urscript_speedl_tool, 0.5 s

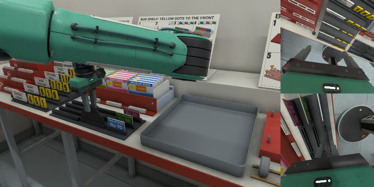R -199 324 696, 1 100 1, -53 1 -85, 22. L -584 124 995, 0 100 0, 95 0 -33, 110. Base. Camera 1226, -2 38 93, 100 5 0

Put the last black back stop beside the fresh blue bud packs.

speedl(in_tool([0.000, 0.000, 0.005, 0.00, 0.00, 0.00]), a=5) # right
rq_move(254) # right
speedl(in_tool([0.000, 0.000, 0.000, 0.00, 0.00, 0.00]), a=5) # left
rq_move(0) # left
set_base([0.000, 0.000, 0.000])
